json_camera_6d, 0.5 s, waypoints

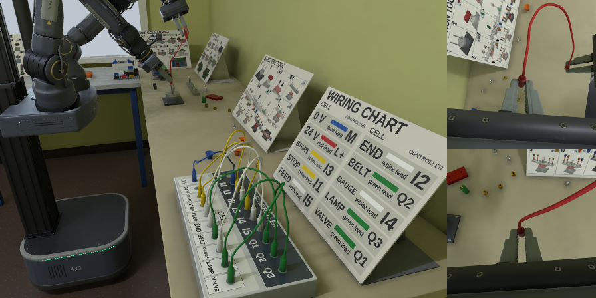R -225 -288 1328, 58 58 57, 41 39 -82, 10. L -161 -481 1338, 42 90 8, -89 43 -17, 10. Base. Camera 1267, 0 -91 -42
{"right": {"position": [-0.225, -0.288, 1.328], "rotation": [0.699, -0.715, 0.013, 0.412, 0.387, -0.825], "gripper": 0.010}, "left": {"position": [-0.161, -0.481, 1.338], "rotation": [0.186, 0.003, -0.983, -0.888, 0.429, -0.167], "gripper": 0.010}, "base": [0.000, 0.000, 0.000]}

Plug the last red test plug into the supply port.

{"right": {"position": [-0.234, -0.304, 1.317], "rotation": [0.696, -0.718, 0.012, 0.410, 0.384, -0.827], "gripper": 0.000}, "left": {"position": [-0.146, -0.353, 1.428], "rotation": [0.194, -0.353, -0.915, -0.960, 0.123, -0.251], "gripper": 0.000}, "base": [0.000, 0.000, 0.000]}
